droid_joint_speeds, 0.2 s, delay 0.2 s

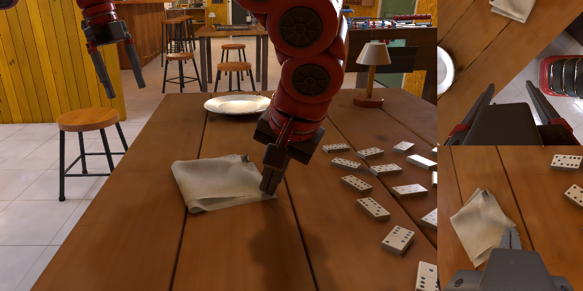R joints 15 23 17 -2 36 -27 -79, 558 -414 18, 19 41 -89, 33 -88 -33, 2. L joints -37 8 30 25 69 -34 -38, 541 -22 120, 10 -24 -97, -99 -10 -8, 70. Torso joints 735. Camera 176 -720 289, 62 68 -38, 73 -68 -3

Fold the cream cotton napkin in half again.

[0.01, 0.00, 0.00, 0.00, 0.00, 0.00, 0.00, 1.00, -0.31, -0.01, -0.04, -0.03, -0.30, 0.08, 0.52, 0.63, 0.000]
